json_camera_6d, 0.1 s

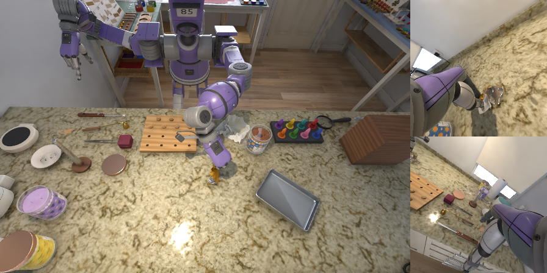R -508 -284 774, -3 58 81, -7 81 -58, 69, tips 15 -11 123, 15 102 125, 6 44 75, -10 41 66. L 47 112 694, 9 49 87, -61 -66 44, 0, tips 13 -39 125, 17 -51 126, 6 -45 63, -10 -43 55. Base. Camera 694, 4 -58 -82
{"right": {"position": [-0.508, -0.284, 0.774], "rotation": [0.997, 0.074, -0.013, -0.068, 0.810, -0.583], "gripper": 0.069, "thumb": [0.015, -0.011, 0.123], "index": [0.015, 0.102, 0.125], "middle": [0.006, 0.044, 0.075], "ring": [-0.010, 0.041, 0.066]}, "left": {"position": [0.047, 0.112, 0.694], "rotation": [-0.787, 0.569, -0.239, -0.610, -0.660, 0.439], "gripper": 0.000, "thumb": [0.013, -0.039, 0.125], "index": [0.017, -0.051, 0.126], "middle": [0.006, -0.045, 0.063], "ring": [-0.010, -0.043, 0.055]}, "base": [0.000, 0.000, 0.000]}

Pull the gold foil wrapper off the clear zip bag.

{"right": {"position": [-0.483, -0.279, 0.764], "rotation": [0.998, 0.061, -0.032, -0.068, 0.815, -0.576], "gripper": 0.054, "thumb": [0.015, 0.001, 0.124], "index": [0.015, 0.090, 0.125], "middle": [0.006, 0.043, 0.074], "ring": [-0.010, 0.041, 0.066]}, "left": {"position": [0.048, 0.109, 0.694], "rotation": [-0.818, 0.504, -0.279, -0.575, -0.683, 0.451], "gripper": 0.000, "thumb": [0.016, -0.054, 0.120], "index": [0.019, -0.038, 0.121], "middle": [0.006, -0.045, 0.063], "ring": [-0.010, -0.043, 0.055]}, "base": [0.000, 0.000, 0.000]}
